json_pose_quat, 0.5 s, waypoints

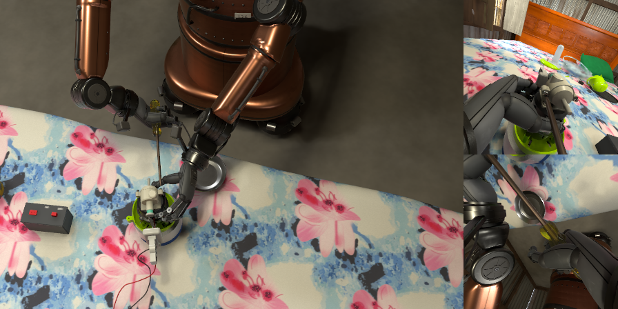R 564 -8 173, -36 93 -3, 1 -3 -100, 0, tips 29 46 96, 17 34 55, 5 33 55, -7 29 51. L 773 -6 138, 55 -76 -34, -81 -59 -1, 56, tips 12 -4 105, 17 -72 105, 3 -72 105, -11 -76 103. Camera 1172 264 1273, -44 -11 -89, -25 97 1
{"right": {"position": [0.564, -0.008, 0.173], "rotation": [0.684, -0.706, -0.129, 0.129], "gripper": 0.000, "thumb": [0.029, 0.046, 0.096], "index": [0.017, 0.034, 0.055], "middle": [0.005, 0.033, 0.055], "ring": [-0.007, 0.029, 0.051]}, "left": {"position": [0.773, -0.006, 0.138], "rotation": [0.258, 0.730, -0.374, 0.511], "gripper": 0.056, "thumb": [0.012, -0.004, 0.105], "index": [0.017, -0.072, 0.105], "middle": [0.003, -0.072, 0.105], "ring": [-0.011, -0.076, 0.103]}}

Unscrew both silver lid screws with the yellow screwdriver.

{"right": {"position": [0.571, -0.005, 0.174], "rotation": [0.683, -0.707, -0.129, 0.128], "thumb": [0.029, 0.048, 0.096], "index": [0.018, 0.036, 0.051], "middle": [0.006, 0.035, 0.049], "ring": [-0.008, 0.033, 0.048]}, "left": {"rotation": [0.254, 0.729, -0.376, 0.512], "gripper": 0.041, "thumb": [0.014, -0.036, 0.100], "index": [0.017, -0.051, 0.102], "middle": [0.004, -0.061, 0.104], "ring": [-0.010, -0.071, 0.102]}}
